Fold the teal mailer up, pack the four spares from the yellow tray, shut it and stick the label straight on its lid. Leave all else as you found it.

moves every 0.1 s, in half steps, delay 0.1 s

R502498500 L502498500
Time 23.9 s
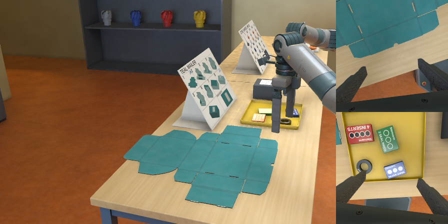C522 R635655664500600500555500584128e695611719 L593641547500600500555500584128e632609480

R504498500
R504498502
R506498503 B501501500
R507498505 B501502501
R509498505 B501503501
R511498507 B501503501
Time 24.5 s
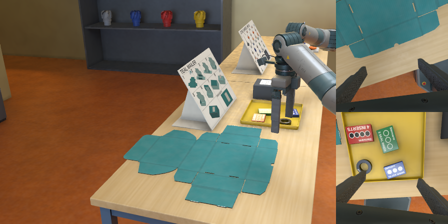C522 R635655664500600500555500584128e695611719 L592641546500600500555500584128e631609480

R513498508 L504496501 B501504501
R513498510 B502505502
R515498510500502500500 B502505502
R515498512 B502505502
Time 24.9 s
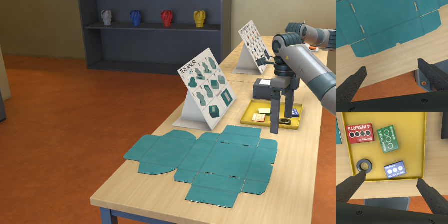C522 R635654664500600500555500584128e694611719 L591641544500600500554500584128e630609478

R518498515 B502506502
R520498515 B503507502
R520498515 B503507502
R522498517500502500500 B503508503
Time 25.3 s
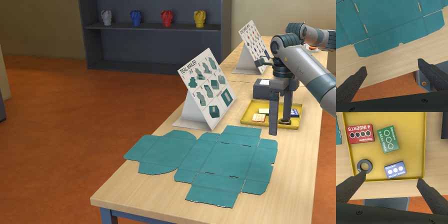C522 R635655664500600500555500584128e694612720 L589641541500600500554500584128e628609475

R524498519 B503509503
R526498520 B504509503
R525498522500502500500 B504509503
R529498524 B504510503
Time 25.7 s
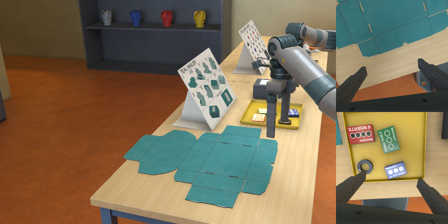C522 R634654664500600500555500584128e693612721 L586641537500600500553500585128e626609472

R529498522 B504511503
R531498523500502500500 B504511504
R531500523 B504511504
R532500527500502500500 B505512504
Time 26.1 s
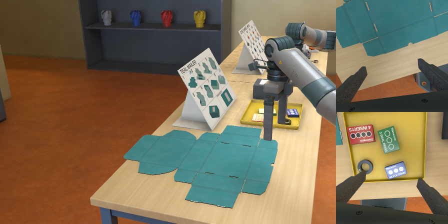C522 R634654663500600500555500584128e692613721 L583641533500600500552500585128e623609467

R534498528 B505513504
R534498528500502500500 B505513505
R536498528 B505513505
R538498529500502500500 B505513505
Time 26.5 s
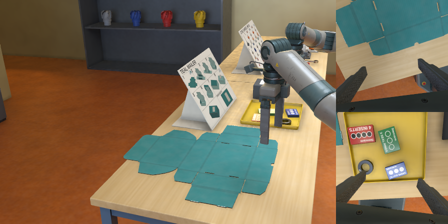C522 R634654663499600500554500584128e690613722 L579641527500600500551500586128e620609462

R537498531 B505514504
R539498531500504498500 B506514505
R539498531 B506515505
R539500533 B506515505
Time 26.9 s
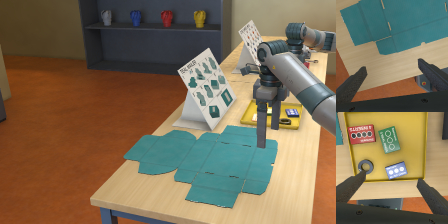C522 R634654663500600500555500584128e690614722 L575641521500600500550500587128e618609458

R540498534500502500500 B506515505
R542498534 B506515505
R544498535500504500500 B506516505
R542500535 B506516505
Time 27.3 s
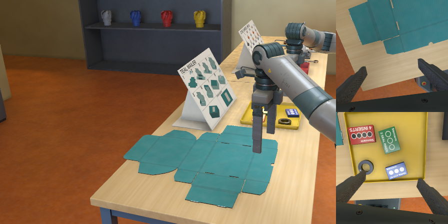C522 R634654663500600500555500584128e689614722 L570641514500600500549500587128e613609450

R542498535 B506516506
R544498536500502500500 B506516506
R546498536 B507517506
R545500536498504500500 B507517505
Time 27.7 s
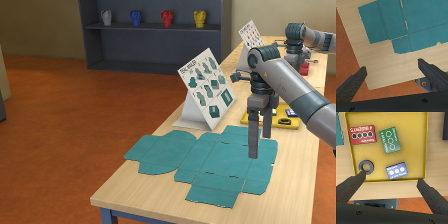C522 R634654663500600500554500584128e689615721 L566641507500600500547500588128e611609445

R543500536 B507517505
R545498537500504498500 B506516506
R545498537 B506516506
R545498537500502500500 B506517506
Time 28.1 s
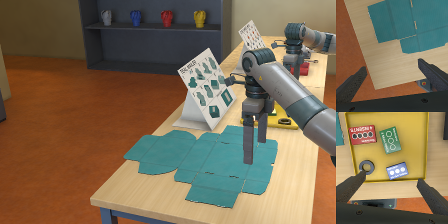C522 R634654663500600500555500584128e690615720 L560641499500600500545500589128e606609437

R544498539500502500500 B507517505
R544500537500504500500 B507517506
R544500538 B507517506
R547500536 B506517506
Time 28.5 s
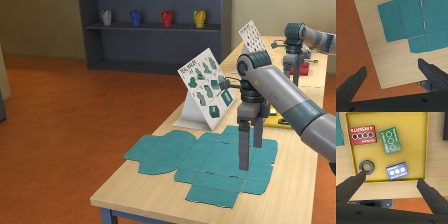C522 R633655663500600500555500584128e691615718 L556641491500600500544500590128e602609429

R546498537500502500500 B506517505
R546498537 B507516505
R544498536500504500500 B507516505
R542500536 B506516506
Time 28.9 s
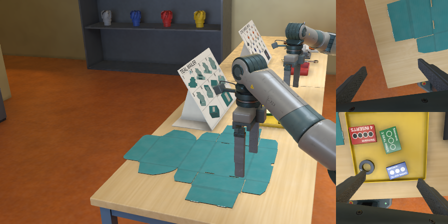C522 R633654663499600500554500584128e693615717 L552641484500600500543500590128e599609424

R542498534 B506516506
R543498533501502498500 B506516506
R542498535 B506516505
R540500534500504500500 B506516505
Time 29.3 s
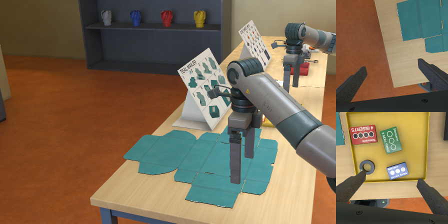C522 R633655662500600500554500584128e696614713 L547641475500600500541500591128e596609416

R540498535 B506515505
R540498533500504500500 B506515505
R540498533 B506514505
R538500532 B506514505
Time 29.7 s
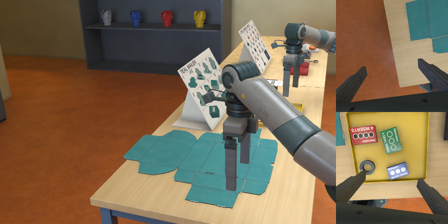C522 R633654662500600500555500584128e699614709 L543640468500600500540500592128e593609409

R537500530500502500500 B506514505
R537500530500502500500 B505514504
R535498528 B505513504
R535498528500502500500 B505513504
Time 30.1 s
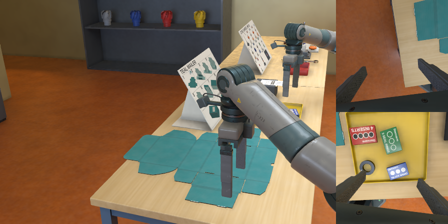C522 R633655662500600500554500584128e702612705 L540641462500600500538500592128e590609403

R533498527 B505512504
R532500525500502500500 B504512504
R532498525 B504511504
R532498523500502500500 B504511504
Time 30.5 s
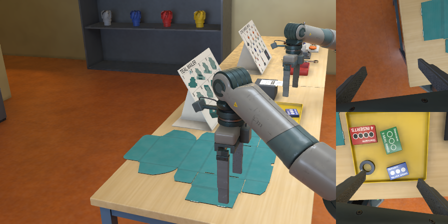C522 R633655662500600500554500584128e705611701 L537641456500600500537500593128e588609398

R530498525 B505511504
R526500522500502500500 B504510504
R525498521 B504509503
R525498519502502501500 B503509503
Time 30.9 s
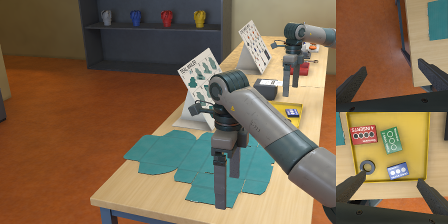C522 R633655662500600500554500584128e707610698 L534641451500600500536500593128e586609394

R525498519 B503509503
R522500516500502500500 B503508503
R520498516 B503507502
R517500517500502500500 B503507502
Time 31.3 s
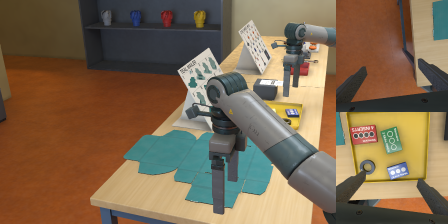C522 R633654662500600500554500584128e709608694 L533641447500600500536500593128e585609390

R518500515 B503506502
R517498512 B502505502
R516498510 B502505502
R514498509500502500500 B502505501
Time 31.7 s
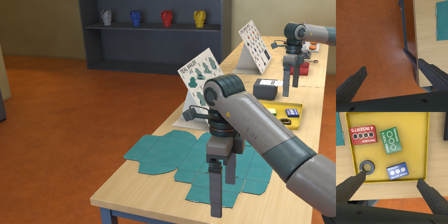C522 R633654662500600500554500584128e711607692 L531640444500600500535500594128e583609388

R510500508 B501504501
R508500507 B501503501
R511500506
B501502501
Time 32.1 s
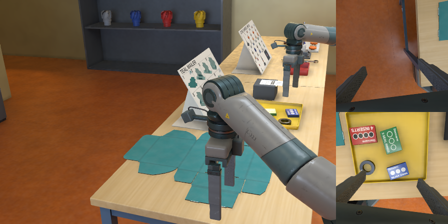C522 R633654662500600500555500584128e711606690 L531641443500600500535500594128e583609386

R505498504
R504498501
hold
hold
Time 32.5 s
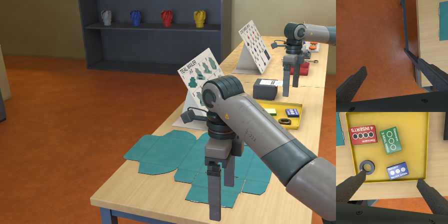C522 R633654662500600500555500584128e711606690 L530641442500600500535500594128e583609386

hold
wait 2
E489501
E463503
E428506
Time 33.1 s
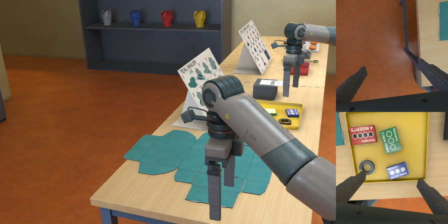C522 R633655662500600500555500584128e712606690 L531640442500600500535500594128e583609386

E396509
E375511
E370512
E381511
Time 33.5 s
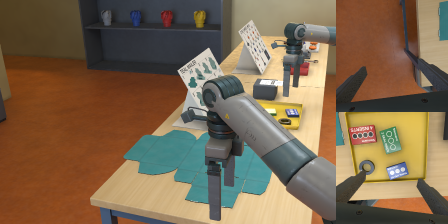C522 R633655662500600500555500584128e712606690 L531640442500600500535500594128e583609386

E408508
E444505
hold
hold
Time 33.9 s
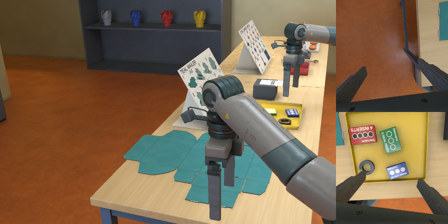C522 R633655662500600500555500584128e712606690 L531640442500600500535500594128e583609386

hold
hold
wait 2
R490500490 L508500511500506500500
R477502478500498500493 L514504526500514500500
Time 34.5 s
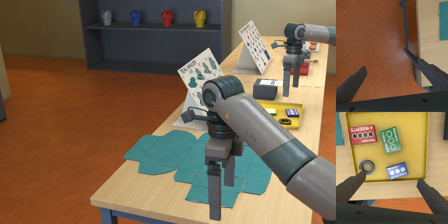C522 R633655662500600500555500584128e711606690 L531640442500600500535500594128e583609386

R457504462500496500500 L524510548500524500500e483498511
R444504451500494500495 L531514565500532500500
R439504442500494500500 L535518577500536500500e473498521
R438504440500494500496e395526507 L534520579501538502500e469496526
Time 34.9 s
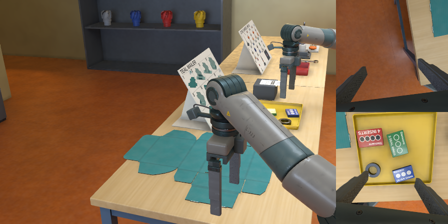C522 R625655656500600500553500585116e697610692 L534642451500600500548500588128e579609389

R437504438 L534520579501538502500
R435506439500494500495 L533518578500538500500e461498533
R433504439500494500500e391510493 L533516582500538500500e456496540
R432504437498494501495e397496490 L533518582500538500500e457488542
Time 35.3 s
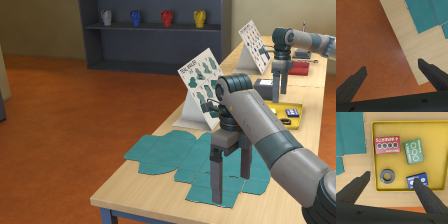C522 R614656646501600500550499587107e678614692 L540646465499600499567501574128e573609394

R434502438499494503500e405480488 L535518581502538499500
R438502440499494503496 L536518579502536499500e455498547
R439500442501494502500 L532516580502538499500e455490552
R439500442500494500495e412478477 L531514583501538502500
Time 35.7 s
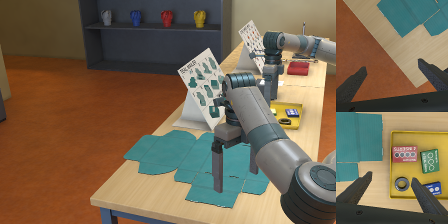C522 R603657635500600500547500588098e661611689 L545650479499600499582501557128e565608402

R441506441500494500500 L536518583501538502500
R442508443498494501495 L540520583500538500500e450504568
R437504443499494503500 L537516580500536500500
R436502444499494503496 L535516581500538500500e455496572
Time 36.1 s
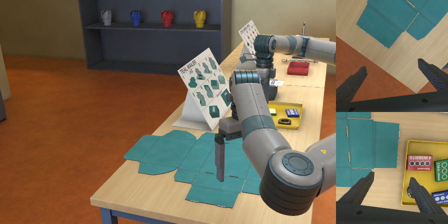C522 R592658625501600500543500590088e647609684 L551653493498600499593502537128e556607414

R436506441e418486462 L535520581502538499500
R435504439500494500495e420478461 L535522581502538499500e456502578
R438504440500494500500 L537522580501538502500
R436500441501494502495 L535514581501538502500
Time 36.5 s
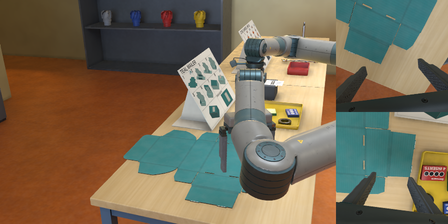C522 R582659616501600500541500591079e636607679 L556656506499600499598501518128e550608424

R439502442499494503500 L538510584501538502500e463498591
R439508442499494503496e430504451 L538512584500538500500e467484591
R444516442 L536512583500538500500
R447520440500496500500 L531510583500536500500
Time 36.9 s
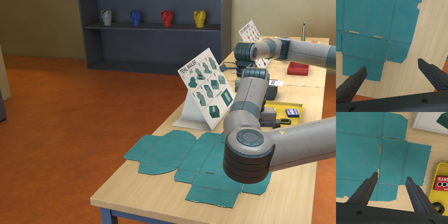C522 R569661605500600500537500593070e620607669 L563659522498600500600502492128e543606444

R456532440 L530518577502534499500e480506586
R461542441 L528526569502532499500
R472548445499498503500 L525538555503526501500
R481552449 L520546541501520502500
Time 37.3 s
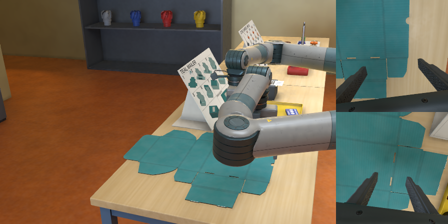C522 R561667595501600500536499593070e611610660 L568663535498600500596502471128e540607458

R487554455 L513552525
R490554465 L508556511
R491552475 L506560503
R495546482 L504562500
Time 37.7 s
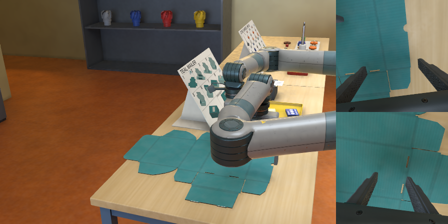C522 R558676587500600500535500594070e607616656 L570672540497600500594503465128e539614462

R498538492 L504554498
R500526496 L504540498
R502516499 L504522498
L502508499
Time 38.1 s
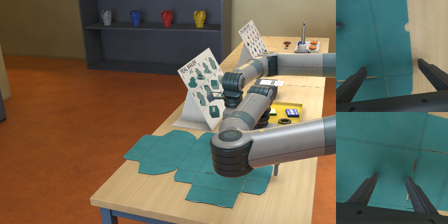C522 R558683586500600500535500594070e607620655 L570682539497600500594503465128e540620461

hold
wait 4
R503496501
L504496500
hold
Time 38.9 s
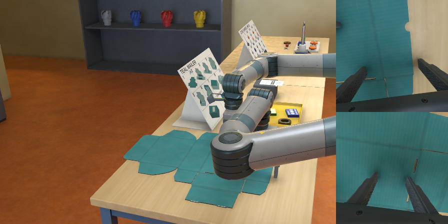C522 R558683586500600500535500594070e607620655 L570682539497600500594503465128e540620461

hold
hold
R502498499 L498500501500502500500
L496500502
L495502503
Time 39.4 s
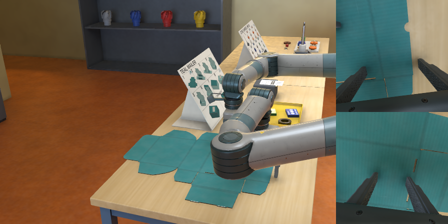C522 R558683586500600500535500594070e607620655 L570682539497600500594503465128e540620461

R502500499 L495502503
R501502502 L495504503
R501504502 L495506503
R501504502 L496506502
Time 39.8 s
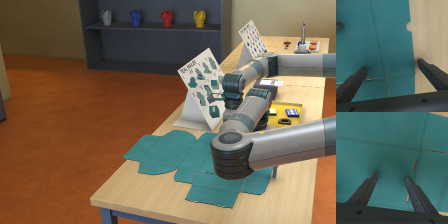C522 R558683586500600500535500594070e607620655 L569683540497600500593503464128e540620461

R500504500 L496506502
L498504501
R502502499 L500504500
L502504499
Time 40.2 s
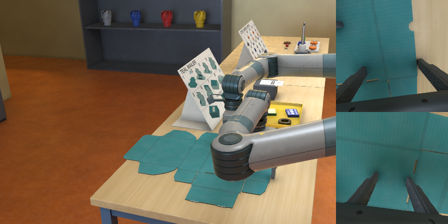C522 R557684586500600500535500594070e607620655 L568684540497600500593503464128e540621461

hold
R502502499
hold
hold
R503506501
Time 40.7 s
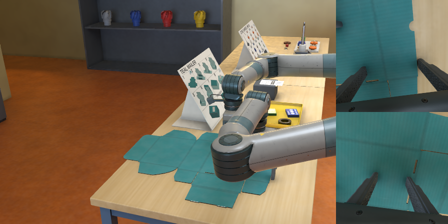C522 R557684586500600500535500594070e607620655 L568685540497600501593503464128e540621461

R503508501
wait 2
L500500500500500500497
hold
L500500500500500500497
hold
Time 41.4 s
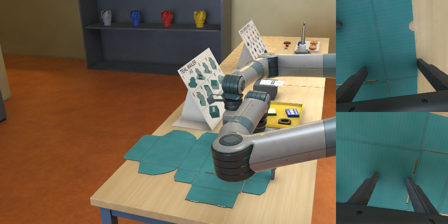C522 R557684586500600500535500594070e607620655 L568685540498600500593502464122e540622461

L500500500501500502497
hold
L499500503500500500497
hold
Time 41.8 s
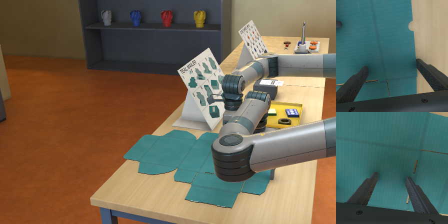C522 R557684586500600500535500594070e607620655 L568685540498600501593502464118e540622461

hold
hold
hold
hold
hold
hold
hold
hold
hold
L499500503
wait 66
L499498503
L499494503
L499492503
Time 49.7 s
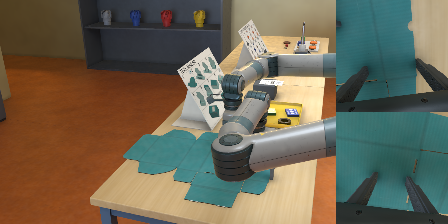C522 R557684586500600500535500594070e607620655 L568685540498600500593502464118e540621461

L499488503501500502497
L499484503501500502496
L496480502
L496480500500500500497
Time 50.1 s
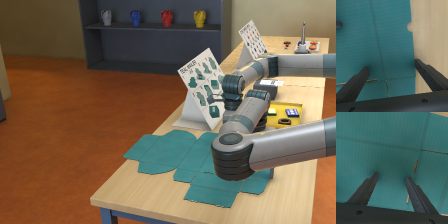C522 R557684586500600500535500594070e607620655 L568683540498600500593502464114e540620461

L497478499
L500476500500500500497
L500476500
L499476503501500502497
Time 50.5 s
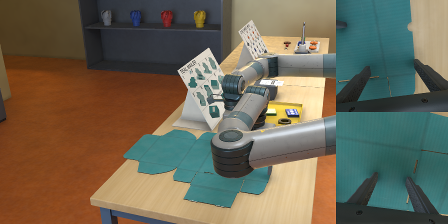C522 R557684586500600500535500594070e607620655 L567679540498600500593502464108e540618461

L498478501
L496482502500500500497
L496484502
L498490501500500500497
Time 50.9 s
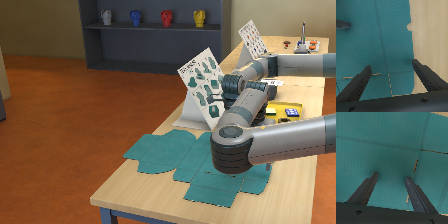C522 R557684586500600500535500594070e607620655 L567676540497600501593503464102e540616461

L500494500
L502498499500500500497
hold
L502498499500500500497
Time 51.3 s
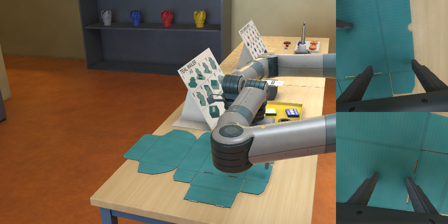C522 R557684586500600500535500594070e607620655 L567675541497600501593503464096e540615461

hold
L500498500500500500497
hold
L501500502500500500497
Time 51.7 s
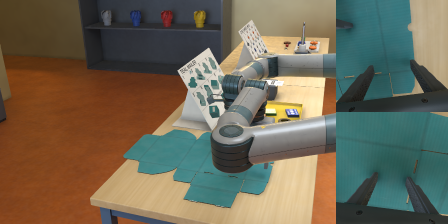C522 R557684586500600500535500594070e607620655 L567675540497600501593503464090e540615461

L503500501
L503500501500500500497
L502498499
L502498499500500500497
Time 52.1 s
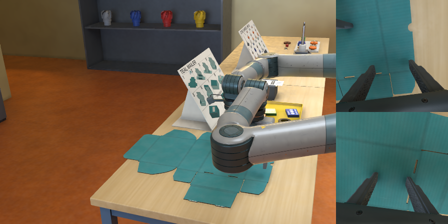C522 R557684586500600500535500594070e607620655 L567675541497600501593503464084e540615461

hold
L502498499500500500497
hold
L500500500500500500497
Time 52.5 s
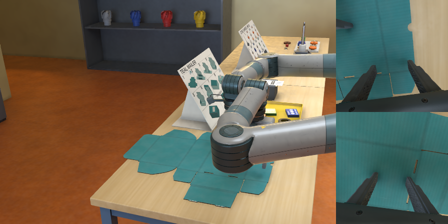C522 R557684586500600500535500594070e607620655 L567675540498600501593503464078e540615461

hold
L501500502500500500497
L503498501
L503498501500500500497
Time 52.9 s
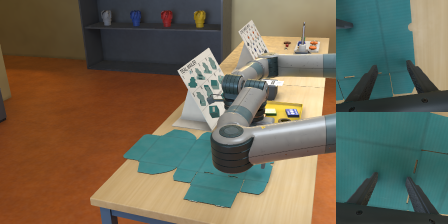C522 R557684586500600500535500594070e607620655 L566675541498600501593503464072e540615461

hold
L502498499500500500497
hold
L502498499500500500507
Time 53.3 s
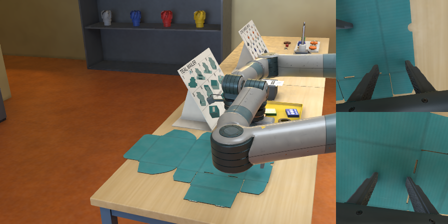C522 R557684586500600500535500594070e607620655 L567675541498600501593502464066e540615461

L503502501
L504506503500500500534
L506512503
L509518504500498500528
